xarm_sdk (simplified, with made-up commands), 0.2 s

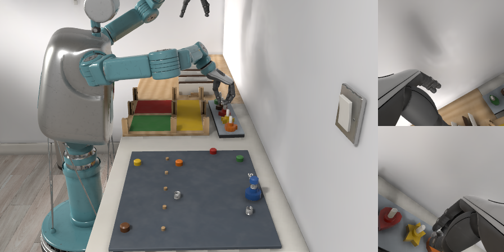R 595 -253 120, 2 -1 -100, 92 -38 2, 10, tips 15 32 124, 21 56 126, 4 57 126. L 562 81 413, 0 0 -100, -100 0 0, 96, tips 15 12 123, 21 -106 124, 4 -106 125. Base. Camera 103 -1614 652, 23 88 -41, 97 -25 0
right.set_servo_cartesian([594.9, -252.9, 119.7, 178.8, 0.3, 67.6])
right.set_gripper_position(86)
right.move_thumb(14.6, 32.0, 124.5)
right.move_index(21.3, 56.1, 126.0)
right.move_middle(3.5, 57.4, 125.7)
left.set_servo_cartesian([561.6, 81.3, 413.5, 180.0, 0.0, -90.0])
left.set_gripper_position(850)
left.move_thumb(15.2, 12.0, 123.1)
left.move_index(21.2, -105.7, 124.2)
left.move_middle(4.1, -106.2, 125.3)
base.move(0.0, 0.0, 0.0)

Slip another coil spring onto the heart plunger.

right.set_servo_cartesian([609.7, -224.1, 119.8, 178.3, 0.0, 69.6])
right.set_gripper_position(0)
right.move_thumb(15.8, 41.3, 122.2)
right.move_index(20.6, 49.1, 124.1)
right.move_middle(4.2, 55.4, 124.9)
left.set_servo_cartesian([561.5, 81.0, 413.3, 180.0, 0.0, -90.0])
base.move(-0.1, -0.1, 0.0)
